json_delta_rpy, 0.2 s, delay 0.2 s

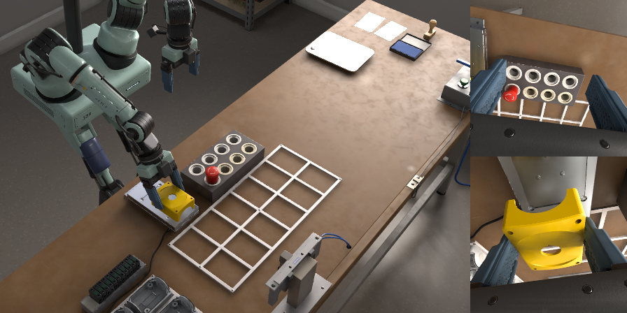R 527 -239 854, 42 0 -91, 0 100 0, 72. L 363 -3 1038, 0 0 -100, 0 100 0, 94. Camera 1344 -993 2140, -43 55 -71, 77 64 2

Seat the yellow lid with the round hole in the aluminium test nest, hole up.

{"right": {"position": {"x": -7.2, "y": 2.8, "z": -12.3}, "rotation": {"roll": 0.1, "pitch": -0.1, "yaw": 0.0}, "grip": 0.66}}
